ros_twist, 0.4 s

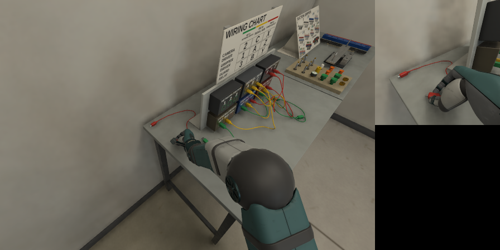R 249 667 17, -33 60 -73, 88 48 0, 2, tips 16 35 124, 16 57 125, 7 45 63. Base. Head 53 49. Camera -12 236 697, 40 52 -75, 79 -61 0

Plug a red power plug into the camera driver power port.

twist: {linear: {x: 0.043, y: 0.025, z: 0.085}, angular: {x: 0.00, y: 0.00, z: -0.05}}
gripper: {position: 0.000}
thumb: {thumb_x: 0.000, thumb_y: 0.000, thumb_z: 0.000}
index: {index_x: 0.000, index_y: 0.000, index_z: 0.000}
middle: {middle_x: 0.000, middle_y: 0.000, middle_z: 0.000}
cmd_vel: {linear: {x: 0.000, y: 0.000}, angular: {z: 0.000}}
head: {pan: 0.00, tilt: 0.00}
